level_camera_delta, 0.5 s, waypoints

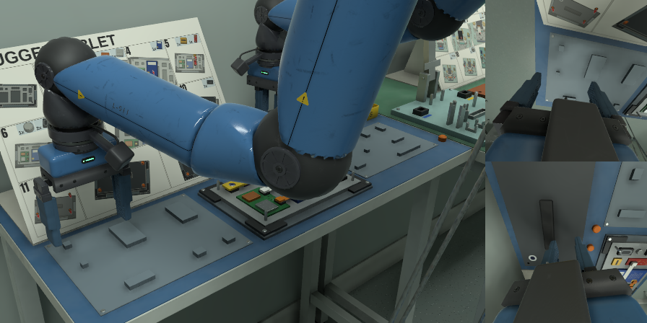R 62 436 1060, 1 100 -1, 79 -1 -62, 34. L -214 420 640, 0 100 0, 78 0 63, 94. Base. Camera 487, 0 45 89, 100 0 0

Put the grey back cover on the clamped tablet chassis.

R497500543501524501500 L500500500 B500500500
